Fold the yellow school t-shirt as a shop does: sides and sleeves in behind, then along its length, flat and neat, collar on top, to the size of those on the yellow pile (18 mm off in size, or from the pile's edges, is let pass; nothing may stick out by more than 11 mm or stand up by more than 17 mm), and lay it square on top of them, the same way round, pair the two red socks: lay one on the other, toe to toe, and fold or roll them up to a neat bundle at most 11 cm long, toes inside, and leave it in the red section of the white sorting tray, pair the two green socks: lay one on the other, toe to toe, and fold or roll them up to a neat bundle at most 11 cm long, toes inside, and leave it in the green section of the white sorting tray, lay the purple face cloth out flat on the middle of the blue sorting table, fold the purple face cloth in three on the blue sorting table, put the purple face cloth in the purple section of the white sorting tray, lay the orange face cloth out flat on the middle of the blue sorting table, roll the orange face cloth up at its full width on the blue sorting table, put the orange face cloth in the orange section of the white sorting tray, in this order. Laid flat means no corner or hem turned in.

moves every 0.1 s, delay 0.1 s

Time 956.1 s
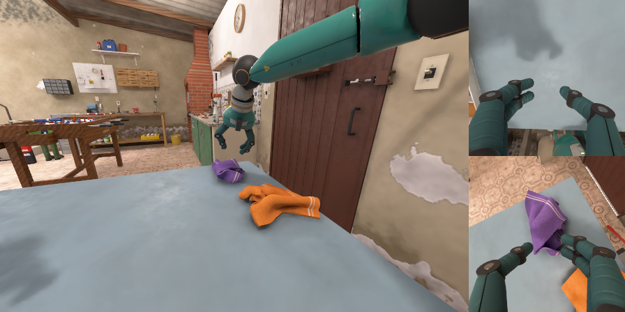C517 R500533383487587548598518495041t500470645i512529647m488529646e564468308 L424530281500600500594500533040t500529646i512472646m488472646e384443224 E480517

R501503499495514506500t500499500i500499500m500501500
R501502499495514506500t500499500i500501500m500500501
R501503499495514506500m500501501
R501503499495514506500
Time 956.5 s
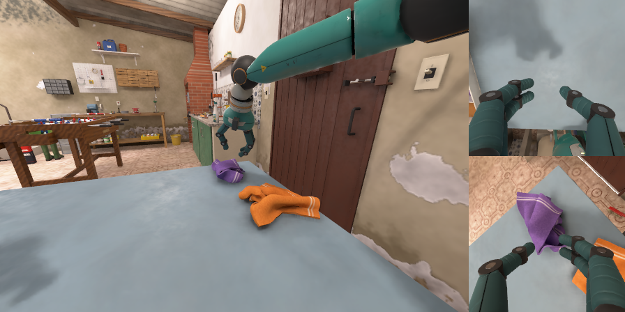C517 R500534382488589544593525473039t500472645i512527646m488528647e563469308 L424530281500600500594500533040t500529646i512472646m488472646e384443224 E480517

R501504499495514506500t500499501
R501504500495514506500
R501505499495514506500
R501505499495514505500
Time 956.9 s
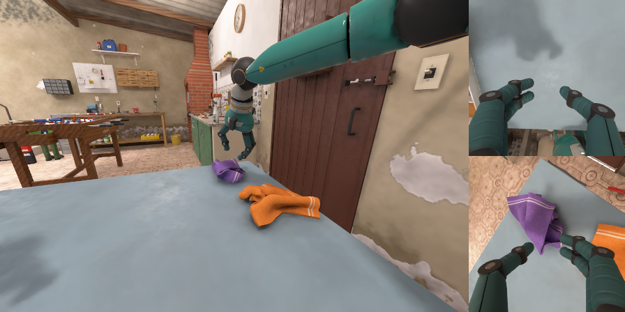C517 R501536382489591540583531453040t500471646i512528646m488528647e561471308 L424530281500600500594500533040t500529646i512472646m488472646e384443224 E480517

R501505499494514505500
R501505499495514506500t500505500i500496500m500495500
R502505498495514506500
R503504498495514506500t500502500i500499500m500499500
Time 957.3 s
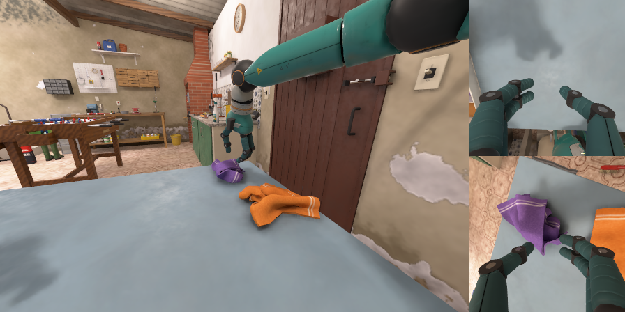C517 R501538382489593535570532436039t500471646i512527646m488527647e560472308 L424530281500600500594500533040t500529646i512472646m488472646e384443224 E480517

R502504499496514505500t500504499i500497500m500497499
R502505499496515503500t500501500i500498500m500499500
R502506499495515503500t500504499m500497499
R501506499495515503500t500506498i500496499m500495499
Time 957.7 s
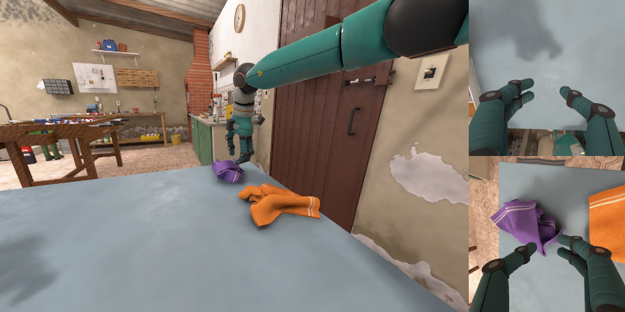C517 R502540381490595531549532419030t500476645i512523646m488523646e558474308 L424530281500600500594500533040t500529646i512472646m488472646e384443224 E480517

R502507499496515503500t500499500i500499500m500500501
R501508499496515504500m500501501
R501509499496515504500i500501501
R500509499496515503500t500499501
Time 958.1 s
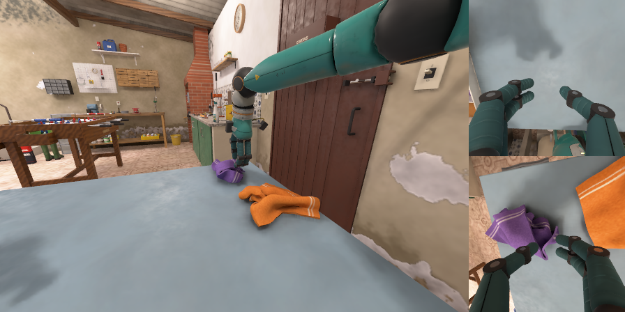C517 R503543380491596527528528408029t500477645i512522646m488522647e555476308 L424530281500600500594500533040t500529646i512472646m488472646e384443224 E480517

R500508499496514503500
R500507500497511502500
R501505501498508502500
R501504500498506501500
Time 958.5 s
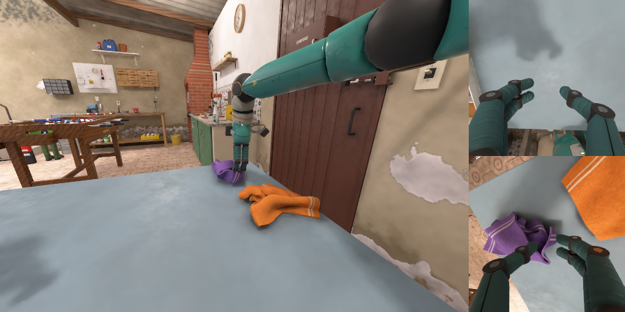C517 R503546380492597523511524404029t500476646i512523647m488522647e553478308 L424530281500600500594500533040t500529646i512472646m488472646e384443224 E480517

hold
R500501500500501500500
R500500500
hold
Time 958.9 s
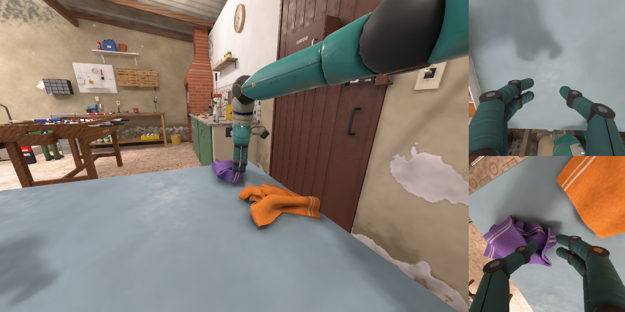C517 R503547380492597522505523403029t500476646i512523647m488522647e552478308 L424530281500600500594500533040t500529646i512472646m488472646e384443224 E480517

hold
R500503500
R500507500
R500512499
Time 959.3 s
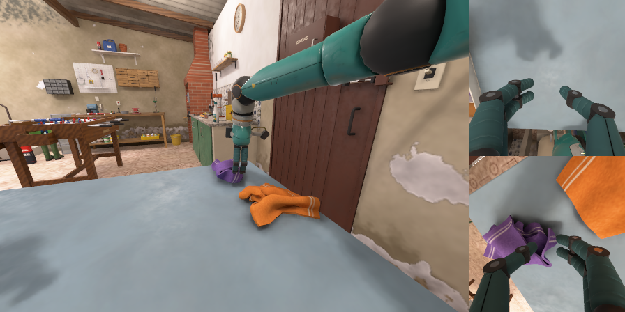C517 R503548380492597522505523403029t500476646i512523647m488522647e552479308 L424530281500600500594500533040t500529646i512472646m488472646e384443224 E480517

R500514499
R500514499
R500513499
R500511500
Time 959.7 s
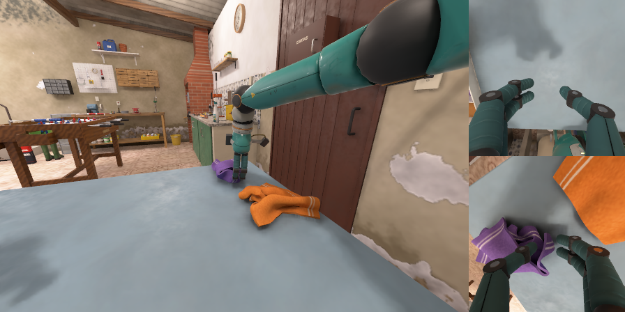C517 R503555379492597522505523403029t500476646i512523647m488523647e551482307 L424530281500600500594500533040t500529646i512472646m488472646e384443224 E480517

R500508500t500501500i500499500m500499500
R500504500t500505499i500497499m500496499
R500502500t500503500i500497500m500498500
R500501500t500504499i500497499m500497499
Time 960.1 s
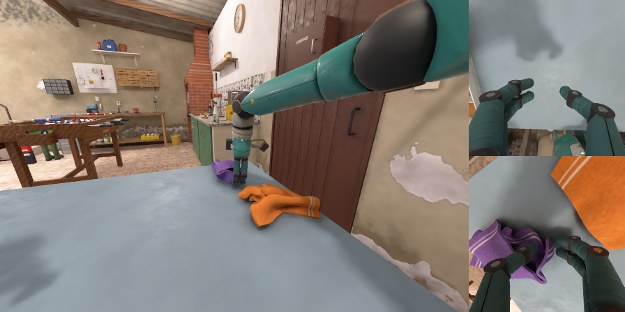C517 R503557379492597522505523403024t500479645i512521646m488520646e550484307 L424530281500600500594500533040t500529646i512472646m488472646e384443224 E480517

Rt500499500i500499500m500499500
Rt500503500i500496500m500496500
Rt500502500i500499500m500499500
Rt500506498i500496499m500497499
Rt500509497i500494498m500494498
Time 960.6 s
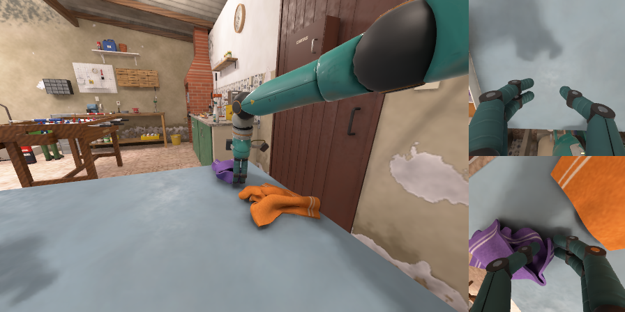C517 R503557379492597522505523403019t500482645i512518646m488518646e550484307 L424530281500600500594500533040t500529646i512472646m488472646e384443224 E480517

hold
hold
Rt500503500i500497500m500497500
Rt500502500m500497500
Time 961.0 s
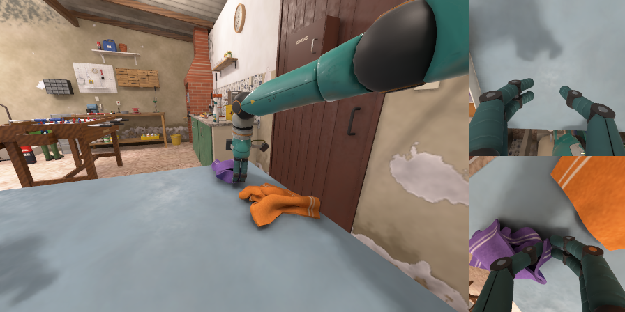C517 R503557379492597522505523403005t500490643i512512645m488512645e550484307 L424530281500600500594500533040t500529646i512472646m488472646e384443224 E480517

Rt500502500i500497500
Rt500503500m500497500
Ri500497499
Rt500503499m500497499
Rt500503499i500497500m500496499
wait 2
Rt500504499i500497499
Ri500496499
Rm500496499
hold
Rt500505498
hold
R500499500i500495498m500495498
R498494499t500506498
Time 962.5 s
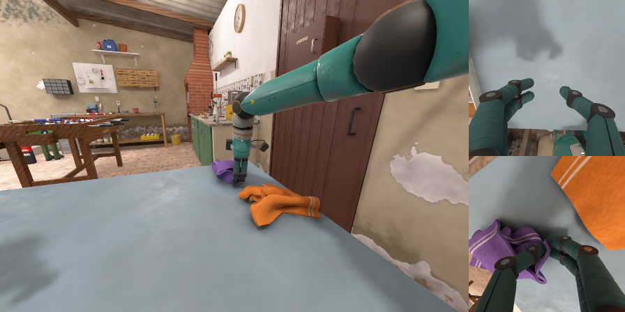C517 R503557379492597522505523403000t500493644i512509646m488509646e550484307 L424530281500600500594500533040t500529646i512472646m488472646e384443224 E480517

R497488498
R495482496m500494498
R494478494
R491476493
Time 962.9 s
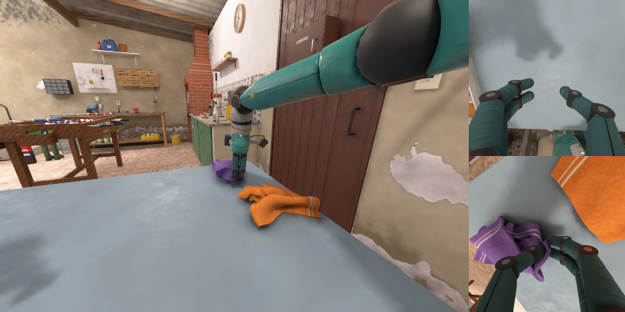C517 R502551378492597523505523403000t500493644i512508646m488509646e552479307 L424530281500600500594500533040t500529646i512472646m488472646e384443224 E480517

R489476493499500500500
R488478491t500506497
R487477489
R487477489
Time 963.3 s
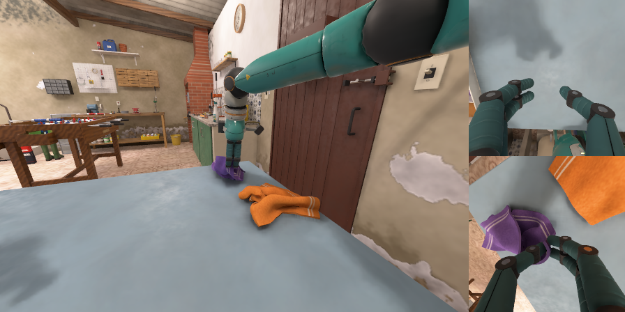C517 R497541375492597522505522403000t500493644i512508646m488509646e552473308 L424530281500600500594500533040t500529646i512472646m488472646e384443224 E480517

R487477490e498483500
R487478490
R487477489
R488477489500499500500
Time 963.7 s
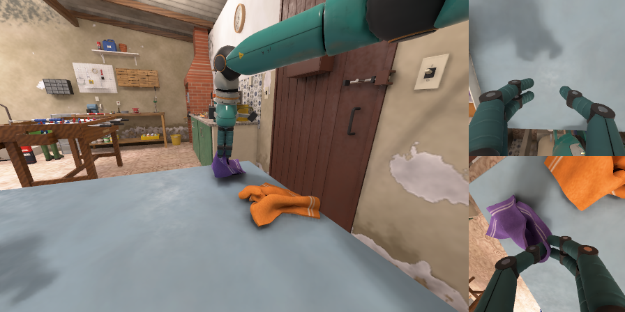C517 R491531370492597522505522403000t500493644i512508646m488509646e551467308 L424529281500600500594500533040t500529646i512472646m488472646e384442224 E480517

R489477490501498500500
R489478489501497500500
R490477488501496500500
R491478486501496499500
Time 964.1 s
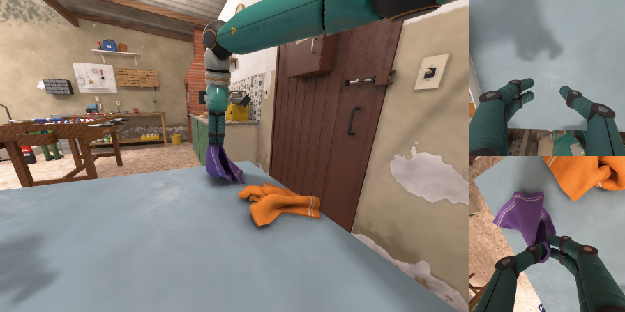C517 R486521365491597523509524403000t500493644i512508646m488509646e551461307 L424529281500600500594500533040t500529646i512472646m488472646e384442224 E480517

R492477486501495499500
R492477486501495499500
R493477486502496499500
R494478486502496499500
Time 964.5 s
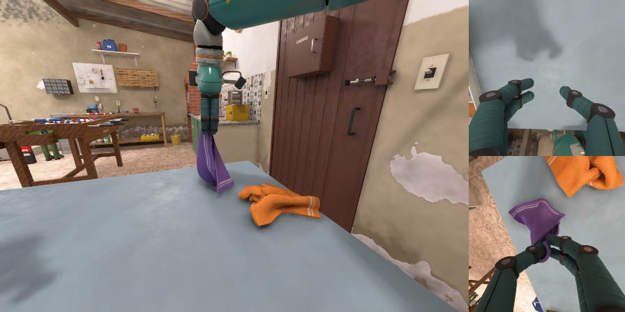C517 R483511360491597525515526405000t500493644i512508646m488509646e552455306 L424529281500600500594500533040t500529646i512472646m488472646e384443224 E480517

R496477486501495500500
R496477487501495500500
R496476487501496499500
R497476486501497499500
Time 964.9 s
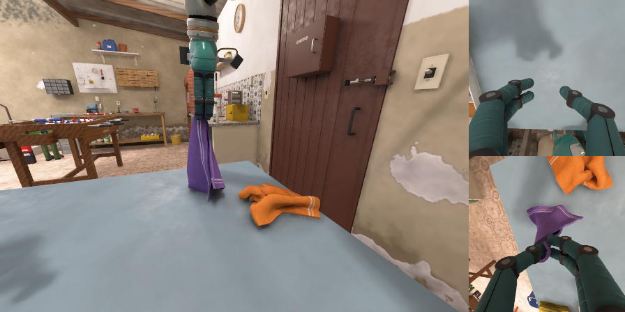C517 R481502354490596526522528407000t500493644i512508646m488509646e553449305 L424529281500600500594500533040t500529646i512472646m488472646e384443224 E480517

R498475486501497500500
R499477485
R499477484
R500477484
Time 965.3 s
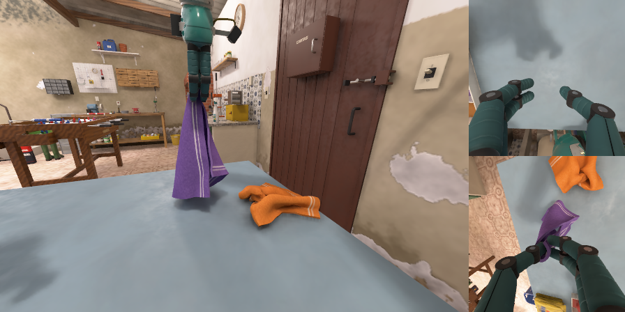C517 R480491347490596527525529408000t500493644i512508646m488509646e555444304 L424529281500600500594500533040t500529646i512472646m488472646e384443224 E480517

R500476485
R502476486
R502476486
R502478485
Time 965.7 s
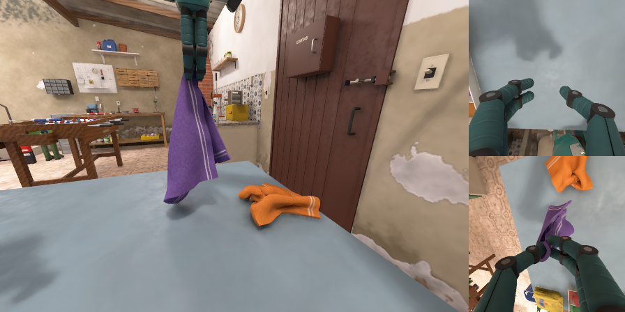C517 R480482342490596527525529408000t500493644i512508646m488509646e556440302 L424529281500600500594500533040t500529646i512472646m488472646e384442224 E480517

R502478485
R502480486
R503483489
R502488492
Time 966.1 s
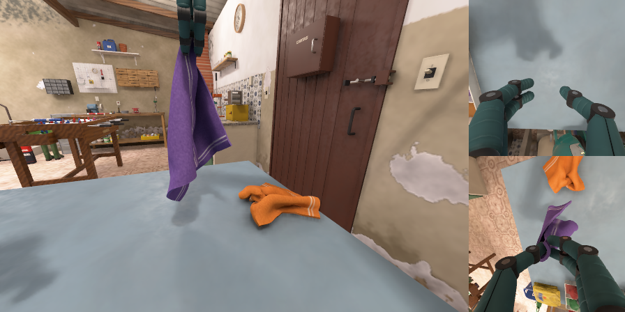C517 R481472335490596527525529408000t500493644i512508646m488509646e557434300 L424529281500600500594500533040t500529646i512472646m488472646e384443224 E480517

R502492494500500499500
R501496496
hold
hold
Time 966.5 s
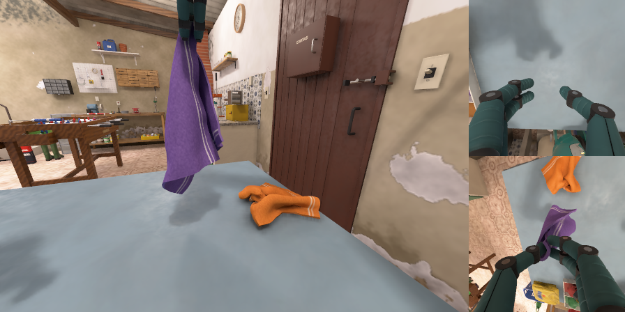C517 R482469333490596527525529408000t500493644i512508646m488509646e558433299 L424529281500600500594500533040t500529646i512472646m488472646e384443224 E480517

hold
hold
hold
hold
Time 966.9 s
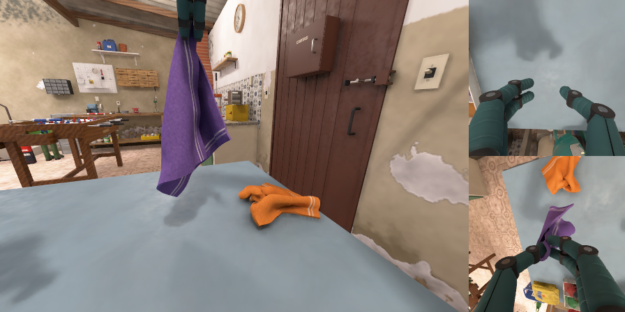C517 R482469333490596527525529408000t500493644i512508646m488509646e557432299 L424529281500600500594500533040t500529646i512472646m488472646e384442224 E480517

hold
hold
hold
hold
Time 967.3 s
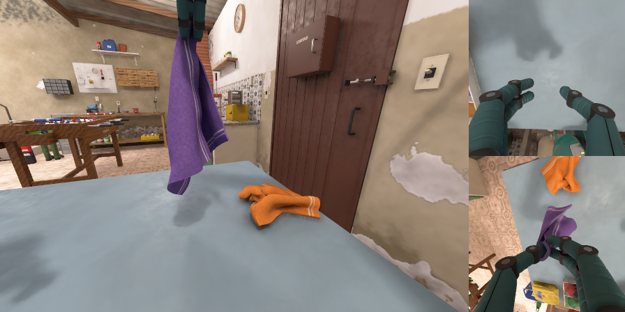C517 R482469333490596527525529408000t500493644i512508646m488509646e557432299 L424529281500600500594500533040t500529646i512472646m488472646e384442224 E480517

hold
hold
hold
hold
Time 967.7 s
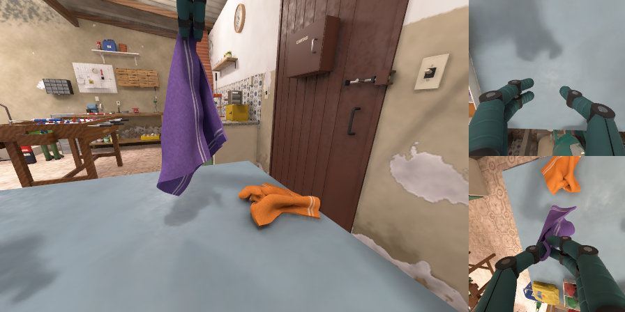C517 R482469333490596527525529408000t500493644i512508646m488509646e557433299 L424529281500600500594500533040t500529646i512472646m488472646e384442224 E480517

hold
hold
hold
hold
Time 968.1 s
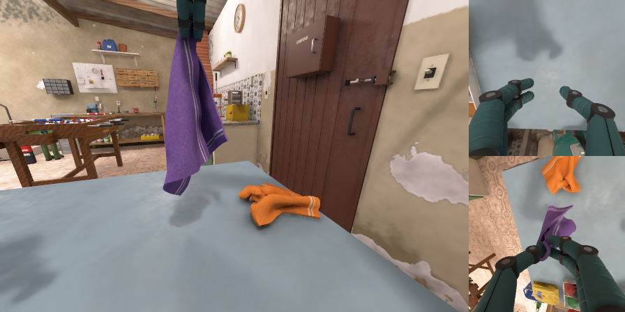C517 R482469333490596527525529408000t500493644i512508646m488509646e557433299 L424529281500600500594500533040t500529646i512472646m488472646e384442224 E480517

hold
hold
hold
hold
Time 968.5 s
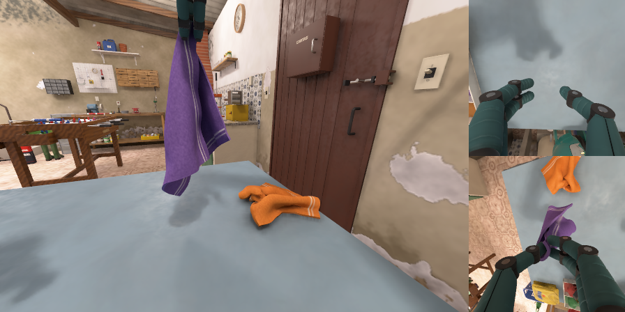C517 R482469333490596527525529408000t500493644i512508646m488509646e557432299 L424529281500600500594500533040t500529646i512472646m488472646e384442224 E480517

hold
hold
hold
hold
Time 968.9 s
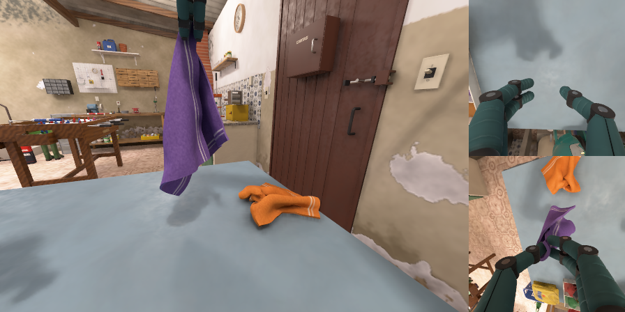C517 R482469333490596527525529408000t500493644i512508646m488509646e557432299 L424529281500600500594500533040t500529646i512472646m488472646e384442224 E480517

hold
hold
hold
hold
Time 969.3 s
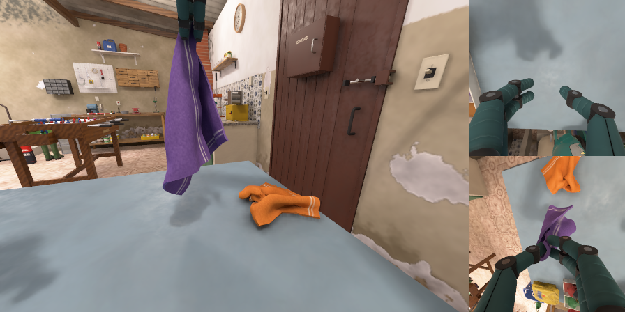C517 R482469333490596527525529408000t500493644i512508646m488509646e557432299 L424529281500600500594500533040t500529646i512472646m488472646e384442224 E480517

hold
hold
hold
hold
